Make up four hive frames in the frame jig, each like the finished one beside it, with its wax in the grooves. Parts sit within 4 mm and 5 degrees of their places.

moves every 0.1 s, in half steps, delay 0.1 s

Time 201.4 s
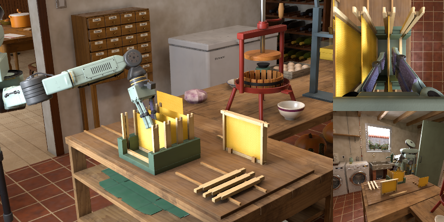C518 R480644673527590467422500438016e380607664

R505434517
R513444536
R524450566498500499500
R533454594497500497500
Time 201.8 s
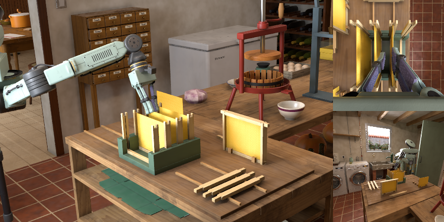C518 R482632678527590467421500438016e383602668

R534466609497500497500
R533476613497500497500
R530490616494500495500
R526502620494500494500
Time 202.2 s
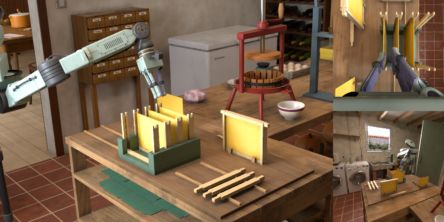C518 R490625701529589464422500438016e394596681

R521516623493500492500
R517526622493500492500
R512526622493498492500
R512516622494500494500
